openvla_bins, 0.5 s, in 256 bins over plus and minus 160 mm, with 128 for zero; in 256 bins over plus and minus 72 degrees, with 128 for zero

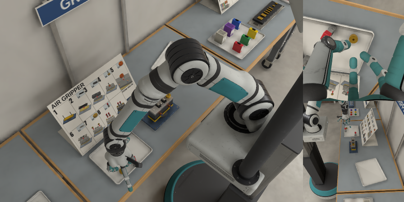R -130 272 1190, 1 57 82, -100 8 -4, 30, tips 0 -23 146, 112 -36 129, 13 19 146, -14 18 146, -112 -36 130. Base. Camera 1217, 1 -58 -81

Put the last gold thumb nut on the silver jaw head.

126 142 150 127 127 128 60 128 125 128 128 128 128 131 131 128 126 130 128 128 128 128 128 128 128
